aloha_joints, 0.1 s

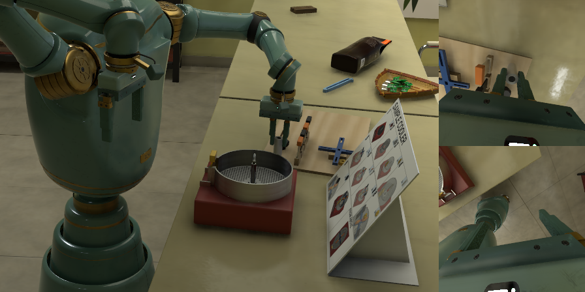R joints 30 141 -5 136 164 -85 50, 280 -337 310, 0 0 -100, 0 -100 0, 110. L joints 86 58 -89 117 111 -102 10, 432 255 70, 1 0 -100, -99 -14 -1, 23. Torso joints 294. Base. Camera 958 -1521 897, -33 84 -42, 92 39 5
[1.501, 1.004, -1.547, 2.050, 1.932, -1.779, 0.179, 0.21, 0.521, 2.464, -0.094, 2.378, 2.862, -1.479, 0.864, 1.00, 0.294, 0.000, 0.000, 0.000]

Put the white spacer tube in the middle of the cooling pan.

[1.543, 1.007, -1.542, 2.058, 1.990, -1.817, 0.196, 0.00, 0.520, 2.464, -0.094, 2.378, 2.862, -1.478, 0.865, 1.00, 0.294, 0.000, 0.000, 0.000]
